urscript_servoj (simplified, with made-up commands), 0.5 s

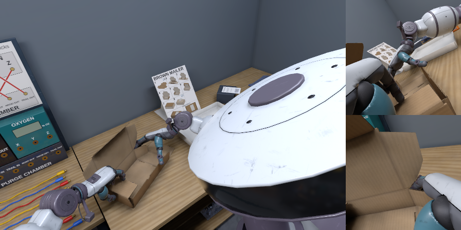R joints 62 38 -37 98 80 -61 35, 728 -59 55, -33 70 -64, 94 30 -16, 119, tips 23 -34 140, 30 149 139, 6 149 142. L joints 64 60 -49 118 88 -35 -26, 641 117 83, 20 -38 -90, -41 80 -43, 40, tips 22 -13 153, 22 -92 154, 9 -54 92. Torso joints 454. Base. Camera 16 202 808, 70 -42 -57, -56 -82 -9
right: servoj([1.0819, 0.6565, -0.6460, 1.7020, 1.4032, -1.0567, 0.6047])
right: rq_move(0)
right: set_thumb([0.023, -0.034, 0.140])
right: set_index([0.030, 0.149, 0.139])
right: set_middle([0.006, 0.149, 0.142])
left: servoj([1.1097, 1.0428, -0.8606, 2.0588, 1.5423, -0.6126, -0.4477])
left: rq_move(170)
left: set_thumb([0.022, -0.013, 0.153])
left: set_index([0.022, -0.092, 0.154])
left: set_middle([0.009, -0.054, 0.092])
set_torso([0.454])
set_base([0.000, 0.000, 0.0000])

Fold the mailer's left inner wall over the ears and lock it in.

right: servoj([1.0785, 0.6564, -0.6435, 1.7020, 1.4019, -1.0496, 0.5944])
right: set_thumb([0.024, -0.033, 0.140])
right: set_index([0.029, 0.148, 0.140])
right: set_middle([0.006, 0.148, 0.141])
left: servoj([1.1651, 1.0275, -0.8947, 2.0603, 1.4514, -0.7221, -0.3444])
left: rq_move(255)
left: set_thumb([0.023, -0.048, 0.148])
left: set_index([0.026, -0.066, 0.150])
left: set_middle([0.009, -0.054, 0.084])
set_base([0.000, 0.000, 0.0001])
